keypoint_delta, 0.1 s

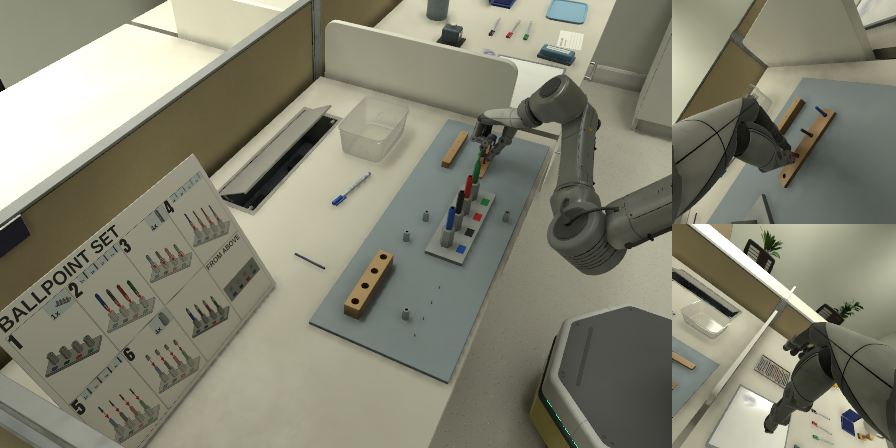R 478 447 1380, 0 100 0, -89 0 46, 104, tips 9 -10 133, 25 112 135, 7 113 135, -11 113 131. L 361 817 1108, -21 97 -9, 68 8 -73, 0, tips 17 -41 135, 17 -59 137, 7 -47 80, -11 -44 71. Base. Camera 865, 0 69 73, 100 -1 0

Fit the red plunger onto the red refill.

R500500500500500500500500500 L500500500503500497497499503t500498498i500502499m500500499r500500499 B500500500
